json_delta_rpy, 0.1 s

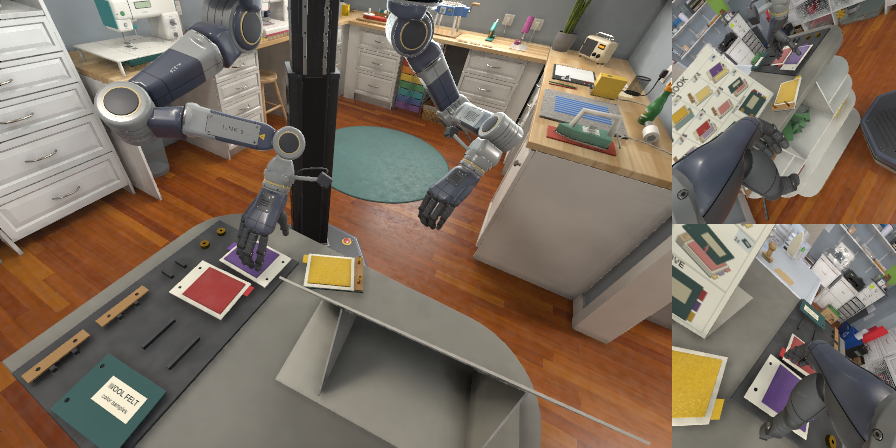R 422 -175 69, 1 0 -100, 78 -62 0, 96, tips 15 -13 122, 21 105 124, 4 106 125, -13 107 122, -28 104 103. L 404 230 104, 0 0 -100, -37 93 0, 41, tips 15 -19 124, 21 -75 125, 4 -74 125, -12 -75 121, -28 -76 109. Base. Camera 901 -167 597, -70 20 -69, 21 97 7

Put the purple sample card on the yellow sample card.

{"right": {"position": {"x": -3.5, "y": -9.7, "z": -6.3}, "rotation": {"roll": -0.1, "pitch": -0.2, "yaw": -1.3}}}
